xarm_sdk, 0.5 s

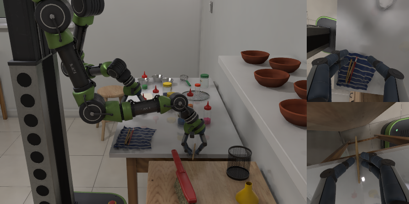R 587 -132 17, 0 0 -100, -100 9 0, 13, tips 0 -16 145, 12 15 146, -12 15 146. L 292 131 86, 0 0 -100, 99 16 0, 44, tips 0 31 145, 12 -30 146, -12 -30 146. Base. Camera 507 -1347 728, -7 93 -37, 100 7 -1
right.set_servo_cartesian([587.3, -131.8, 16.8, -179.8, -0.3, -95.2])
right.set_gripper_position(90)
right.move_thumb(0.0, -15.8, 145.5)
right.move_index(11.5, 14.9, 146.5)
right.move_middle(-11.5, 14.5, 146.5)
left.set_servo_cartesian([292.3, 131.4, 86.3, -179.8, 0.2, 99.0])
left.set_gripper_position(298)
left.move_thumb(0.0, 31.2, 145.2)
left.move_index(11.5, -30.3, 146.5)
left.move_middle(-11.5, -29.7, 146.4)
base.move(0.0, 0.0, 0.0)

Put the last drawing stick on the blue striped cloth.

right.set_servo_cartesian([585.2, -147.1, 16.9, -179.9, -0.4, -95.2])
right.set_gripper_position(95)
right.move_thumb(0.0, -15.9, 145.8)
right.move_index(11.5, 15.5, 146.7)
right.move_middle(-11.5, 14.9, 146.6)
left.set_servo_cartesian([292.3, 131.3, 86.3, -179.8, 0.2, 99.1])
left.set_gripper_position(299)
left.move_thumb(0.0, 31.3, 145.2)
left.move_index(11.5, -30.5, 146.5)
left.move_middle(-11.5, -29.8, 146.5)
base.move(0.0, -0.2, 0.0)
